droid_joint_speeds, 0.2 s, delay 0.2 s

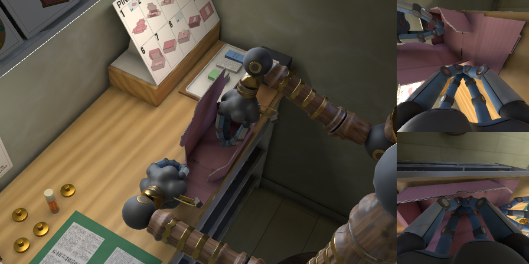R joints 19 1 -24 112 19 -106 -38, 547 -114 847, 7 32 -95, 64 72 29, 3, tips 0 -11 180, 7 0 177, 3 12 181, -7 2 180. L joints 49 6 -46 90 64 -85 -37, 615 62 842, 16 -85 -50, -76 22 -61, 0, tips 0 10 179, 9 0 180, 0 -9 180, -9 0 180. Torso joints 458. Base. Camera 171 737 1983, 32 -56 -77, -85 -53 4

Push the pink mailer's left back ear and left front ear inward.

[-0.01, 0.08, 0.01, -0.11, 0.03, 0.04, -0.01, 1.00, 0.000, 0.000, 0.000, 0.000, 0.000, 0.000, 0.000, 0.000, 0.000, 0.000, 0.000, 0.000, 0.00, -0.01, 0.00, 0.01, 0.00, 0.00, 0.00, 1.00, 0.000, 0.000, 0.000, 0.000, 0.000, 0.000, 0.000, 0.000, 0.000, 0.000, 0.000, 0.000, 0.000, 0.000, 0.000, 0.00]
